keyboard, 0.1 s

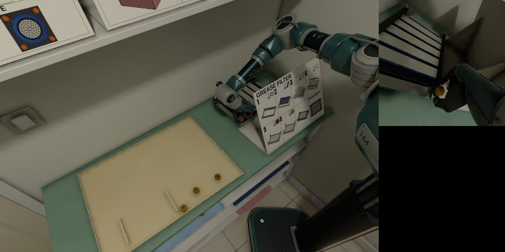R 206 741 678, 0 100 0, 95 0 32, 21, tips 15 22 124, 15 72 126, 6 43 74, -10 40 66, -21 39 60. Base. Camera 1649, -5 76 65, 100 7 0

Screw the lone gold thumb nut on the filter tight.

> x2 thumb 0 3 0 index 0 -3 0
